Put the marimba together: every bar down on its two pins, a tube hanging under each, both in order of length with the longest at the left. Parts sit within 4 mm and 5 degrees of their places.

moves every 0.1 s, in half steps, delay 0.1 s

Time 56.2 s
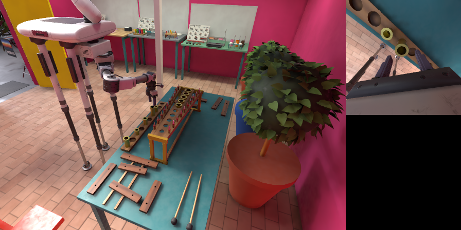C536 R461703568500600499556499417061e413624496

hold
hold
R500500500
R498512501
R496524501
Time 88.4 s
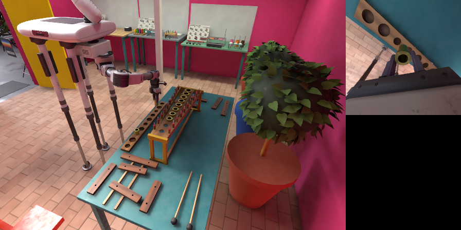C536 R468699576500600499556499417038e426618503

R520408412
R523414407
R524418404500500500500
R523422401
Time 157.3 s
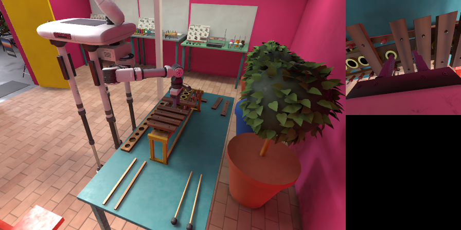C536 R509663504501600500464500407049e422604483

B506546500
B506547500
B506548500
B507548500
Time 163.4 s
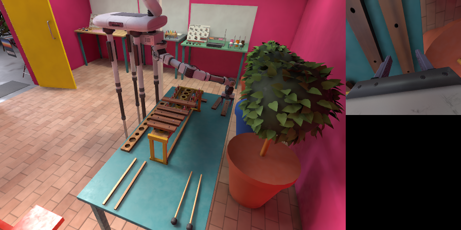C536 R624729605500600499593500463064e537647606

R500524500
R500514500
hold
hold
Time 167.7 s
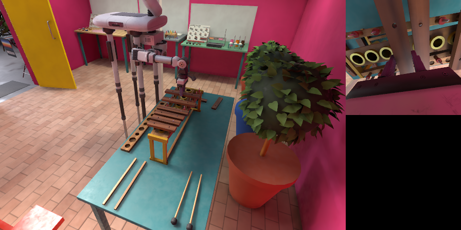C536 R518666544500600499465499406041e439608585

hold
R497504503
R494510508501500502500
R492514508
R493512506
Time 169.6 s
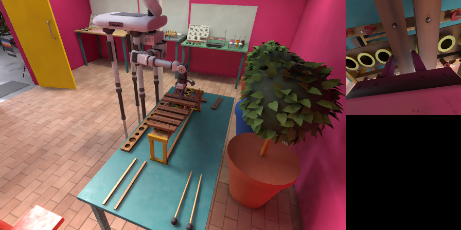C536 R517675546499600500465499406049e438611585

hold
R500492500
R500478500
R503466503
R509466510500498500500
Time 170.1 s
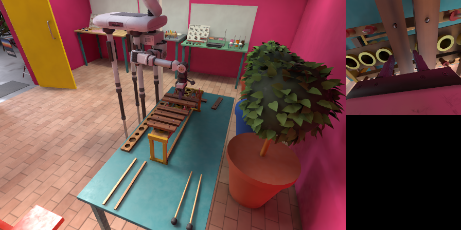C536 R517673545499600499465499406049e437611585

R525472522500494500515
R543484538500488500500
R565490557500480500500
R584492573500470500500
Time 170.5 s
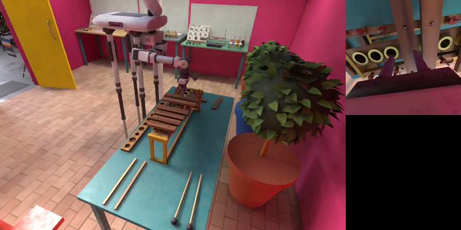C536 R522667550499600499469499405053e440607585

R595492582500462500500
R598496586500458500500
R595502584500454500500
R595512584500450500500
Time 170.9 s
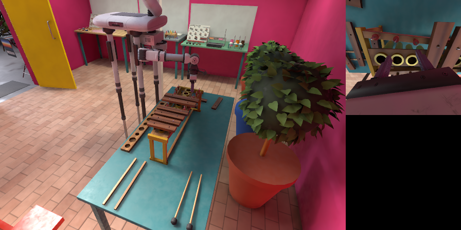C536 R541666566499600499493499400064e453606581

R595524582502448499500
R595536582502450499500
R590548579500452500500
R587556576499452498500
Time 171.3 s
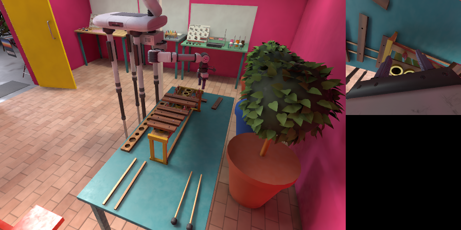C536 R560671583499600500529500404064e472609578

R584566573499454498500
R579572570500456500500
R576578568500460500500
R573582565500464500500
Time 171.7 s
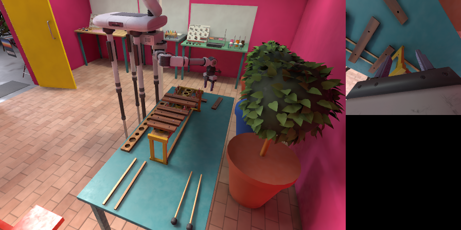C536 R578684598499600499559500419064e492616579

R573586563499466498500
R571588564499468498500
R571588564501472498500
R570588560500476500500
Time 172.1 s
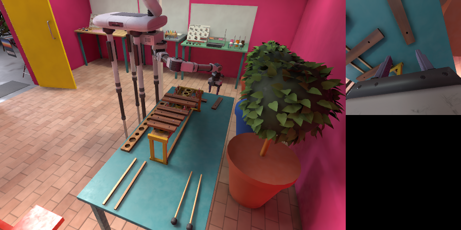C536 R593701611499600499578500437064e510627584

R562582554500480500500
R554570548499484498500
R537556531499490498500
R521544515
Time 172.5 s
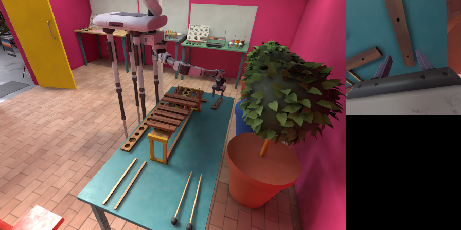C536 R606718623499600499587500450064e526637594

R505532505
hold
hold
hold
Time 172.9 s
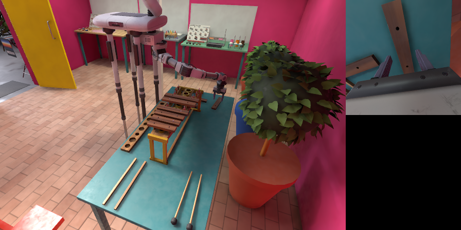C536 R609725625499600499587500452064e529641596

hold
R502514499
R502528499502498499500
R501538502
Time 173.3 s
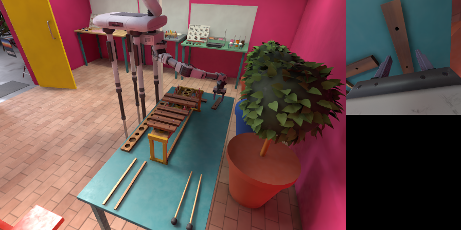C536 R609727625500600499587500451064e529641596

R500538500e502528506
R500534500
R500526500
R500514500
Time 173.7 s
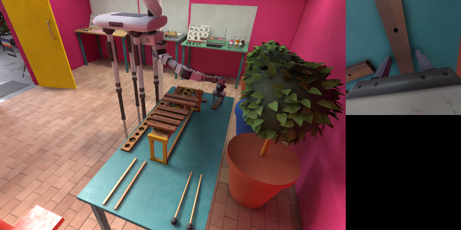C536 R609734625500600500588500452064e529646598

hold
hold
R500500500500500500464
hold
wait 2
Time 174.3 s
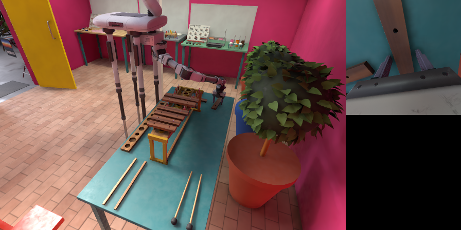C536 R609735625500600500588500452064e529647598

hold
hold
hold
hold
R500478500
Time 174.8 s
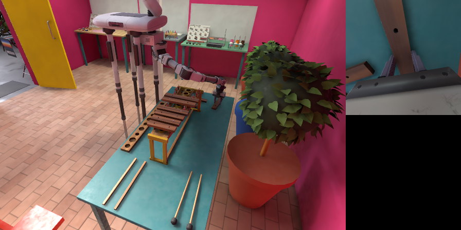C536 R609735625500600500588500452041e529647598

R498454499
R491420488500502500500
R482398478500504500500
R471384469500508500500
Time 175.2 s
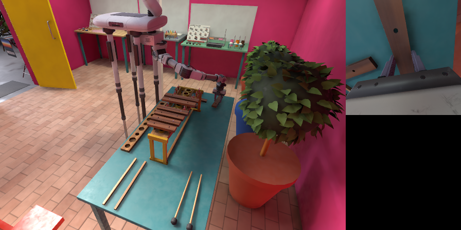C536 R608727624500600500588500452041e528642596

R462380460500510500500
R459380455500512500500
R456382454500512500500
R453386450501514502500
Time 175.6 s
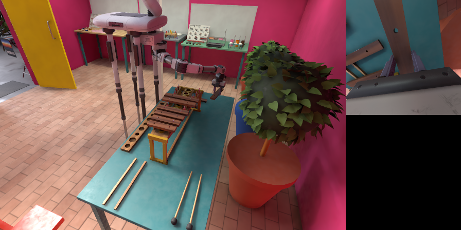C536 R601703617501600499584499446041e518628588

R450388445501518502500
R445392440501520502500
R439400434500524500500
R431414428500528500500e416462481
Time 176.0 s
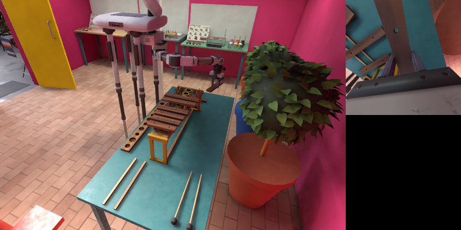C536 R591680606500600499577499436041e505616583

R424426419500532500500
R421440414501536502500
R415450409501540502500
R413462407500542500500
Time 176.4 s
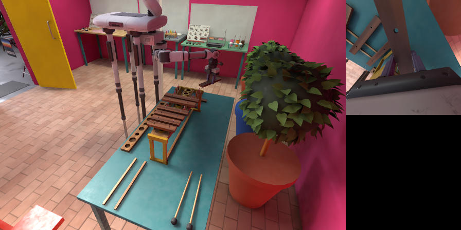C536 R576664590500600499561499421041e487608580

R410474404500544500500
R410484404500546500500
R409492402501546502500
R410500404501544502500
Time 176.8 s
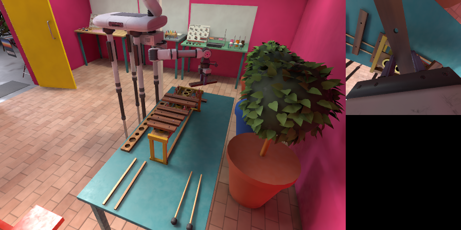C536 R557658570500600499533499406041e468605580

R410506404500544500500
R410510404498542501500
R409510402498540501500
R410510404500538500500
